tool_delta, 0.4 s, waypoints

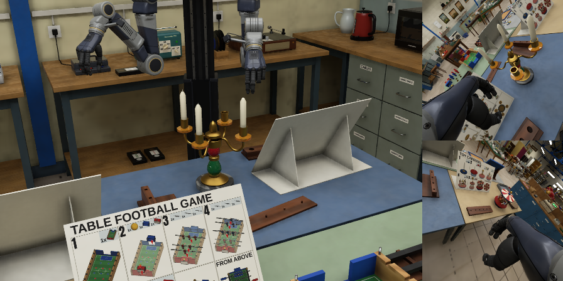R -465 444 1784, 0 100 0, -47 0 -88, 44, tips 15 17 124, 24 76 125, 6 76 125, -10 41 66, -21 39 60. L 131 507 1697, 0 100 0, 5 0 100, 38, tips 15 -21 124, 24 -73 125, 6 -74 125, -10 -40 66, -22 -39 60. Base. Camera 811, -1 39 92, 100 3 0

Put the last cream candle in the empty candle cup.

R500500500500500500501t499500500i500500500r500500499l500500500 L389577561500500523500t500500500i500500500m500500500r500499499l500500500 B500500500
